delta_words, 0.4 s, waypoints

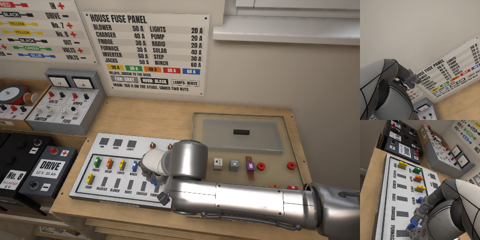R -88 603 281, 0 100 0, -80 0 60, 2, tips 17 40 134, 25 59 135, 6 58 136, -11 47 60. L -246 92 437, 0 100 0, -2 0 -100, 104, tips 9 10 133, 25 -112 135, 7 -113 135, -11 -113 131. Base. Camera 711, -2 76 65, 100 3 0

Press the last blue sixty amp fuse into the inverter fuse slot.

R left 150 down 1 away 23 ccw 22 close 2t499515495i498492497m500492496r500500500 L left 1 tipaway 0 B500500500
